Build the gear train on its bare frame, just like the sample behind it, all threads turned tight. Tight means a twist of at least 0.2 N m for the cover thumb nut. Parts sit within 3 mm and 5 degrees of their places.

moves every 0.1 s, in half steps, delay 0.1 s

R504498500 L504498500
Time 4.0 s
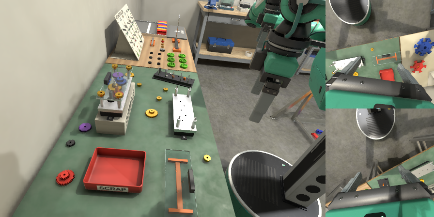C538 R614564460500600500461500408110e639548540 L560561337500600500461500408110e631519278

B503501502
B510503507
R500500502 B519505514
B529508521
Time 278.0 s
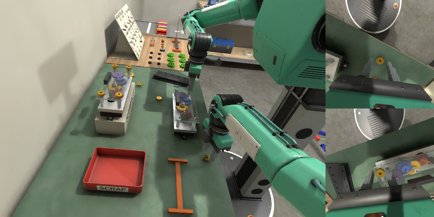C538 R544615440500600501495501400036e546562532 L553631354501600500528500404042e570555266

R504498500500394500500e480466499
R502498500500394500500e482466499
R502498500500396498500e482466497
R502498500500396498500e482466497
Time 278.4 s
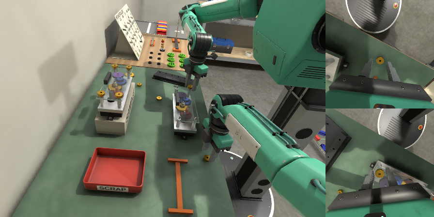C538 R544616440499600501566501425036e542555532 L553631354501600500528500404042e570555266

R502498502500394500500e482464497
R502498502500394500500
R502498502500396500500
R502498500500396500500
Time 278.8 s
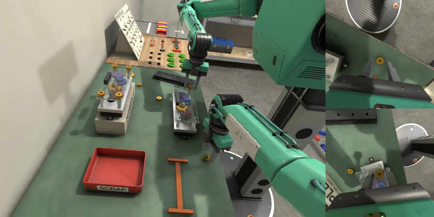C538 R544616440500600500600500493036e538548531 L553631354501600500528500404042e570555266

R502498500500396500500
R502498500500396500500e484462490
R502498500500394500500
R502498500500396500500
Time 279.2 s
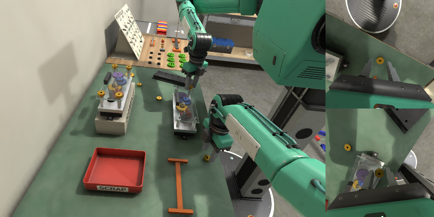C538 R544616439500600500577500564036e535541530 L553631354501600500528500404042e570555266

R502500502500396500500
R502498502500396500500
R502498500500394500500
R502498500500394500500e483458482
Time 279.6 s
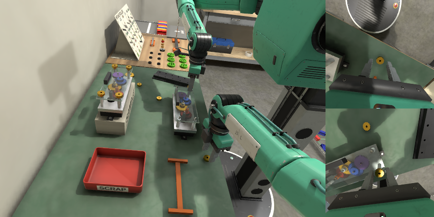C538 R544616439500600500510500599036e533534528 L553631354501600500528500404042e570555266

R502498502500396500500e485458482
R502498502500396500500
R504500502500394500500
R502500502500406500500
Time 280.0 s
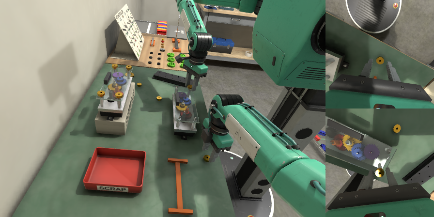C538 R544615439500600500437500578036e530526524 L553631354501600500528500404042e570556266

R502498502500426500500
R502498502500452500500
hold
R502498502500496500500
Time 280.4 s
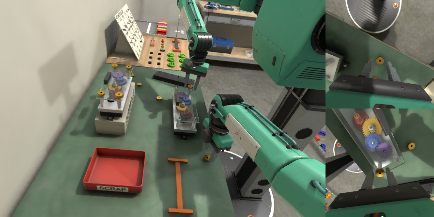C538 R544616439499600500406500533036e528521522 L553631354501600500528500404042e570555266

hold
R502500500500500500485
R502500500
hold
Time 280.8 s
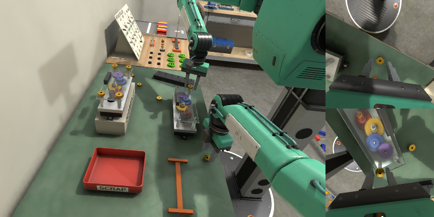C538 R544616439499600500405499531026e528521522 L553631354501600500528500404042e570555266

hold
R504498500500508500500
R504498500500524500494
R504498500500550500500
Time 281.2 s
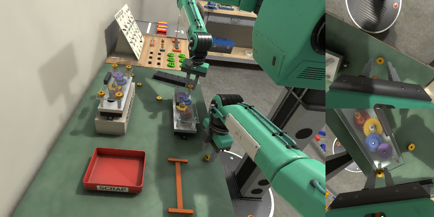C538 R544616439499600500406499535025e528521522 L553631354501600500528500404042e570555266

R504498500500580500500
R502498500500598500500
R502498500500604500500
R502498502500606500500
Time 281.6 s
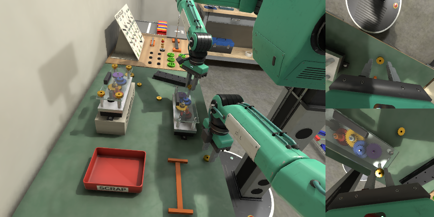C538 R544616439500600501442499581025e530526524 L553631354501600500528500404042e570555266

R502498502500606502500
R502498502500606502500e512530512
R502498502500604502500e512528512
R502498502500604500500e514530512
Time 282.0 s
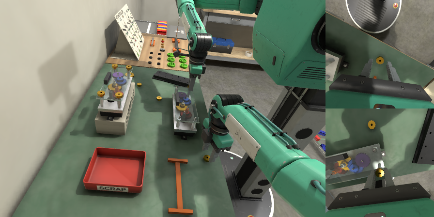C538 R544616439500600501516500599025e532534527 L553631354501600500528500404042e570555266

R502498502500606500500e514532512
R502498502500606500500e514534512
R502498504500604502500e514534512
R502498504500604502500e516532510
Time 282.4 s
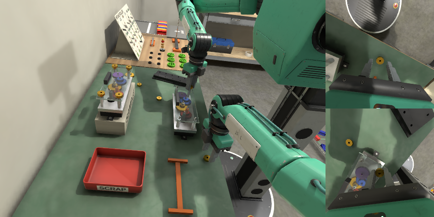C538 R544616439500600501580500559025e535541529 L553631354501600500528500404042e570555266

R504498504500606500500e516532510
R504498504500606500500e516532508
R504498504500604500500e516534506
R504498504500604500500e516532506
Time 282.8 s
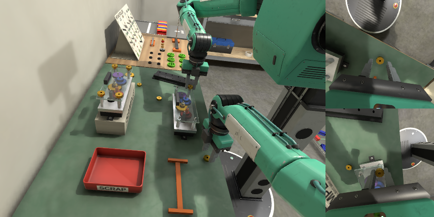C538 R544616439500600501599500486025e538548531 L553631354501600500528500404042e570555266

R504498504500606500500
R504498504500606500500
R506496504500604500500
R506496502500604500500
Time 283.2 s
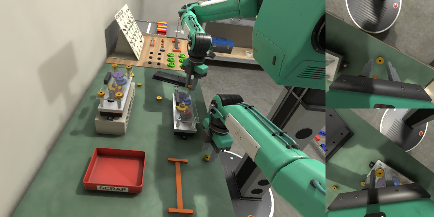C538 R544616439500600500561500421025e542555532 L553631354501600500528500404042e570555266

R506496502500604500500e516530500
R506498502500604500500e516530498
R506498500500606500500e520534497
R506498500500606500500e522536497
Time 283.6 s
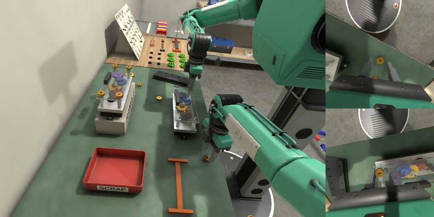C538 R544616439500600501489501401025e546562532 L553631354501600500528500404042e570555266

R506498500500606500500e522536497
R506498500498604500500e522536495
R506498500498604500500e524538495
R504498500500594500500e522534493
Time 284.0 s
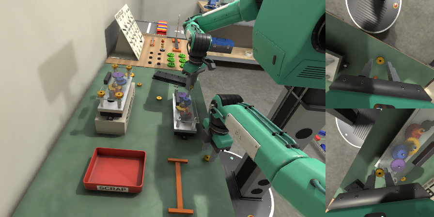C538 R544616439500600501422500437025e551570531 L553631354501600500528500404042e570555266

R504498500500574500500e518526493
R504498500500546502500
R504498500500520500500
hold
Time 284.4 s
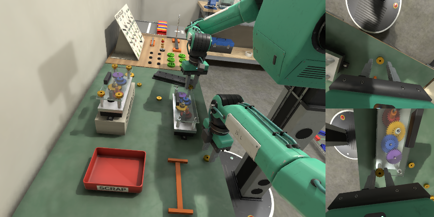C538 R544616439500600501402500479025e554576530 L553631354501600500528500404042e570555266

R504498500498500500500
hold
R504498500500500500500
hold
hold
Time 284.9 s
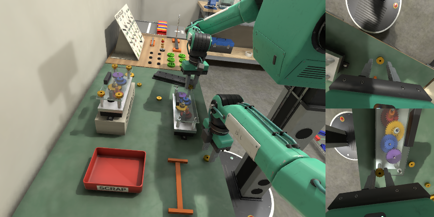C538 R544616439500600500402500480025e555576530 L553631354501600500528500404042e570555266

R504498500500498500515
R504498500500498500511
hold
R502498500
R500498500500492500500
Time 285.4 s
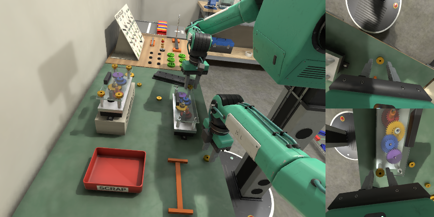C538 R544616439500600500402500480036e555576530 L553631354501600500528500404042e570555266

R500498500500478500500
R502498500500452500500
R502498502500420500500
R502500502500402500500e476460509
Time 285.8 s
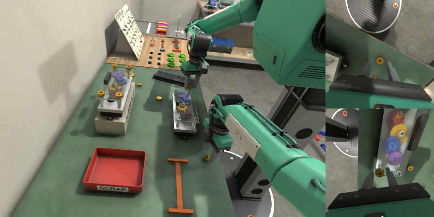C538 R544616439500600501407500463036e553575530 L553631354501600500528500404042e570555266

R502500502500396500500e474458509
R502498502500396500500e476460507
R502498502500394498500
R502498502500394498500
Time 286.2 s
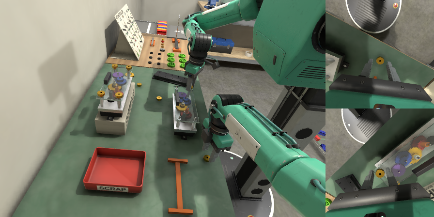C538 R544616439500600501457500410036e548566532 L553631354501600500528500404042e570555266

R504498500500396500500
R502498500500396500500e478462501
R502498500500394500500e478460499
R502496500500396500500e480462499
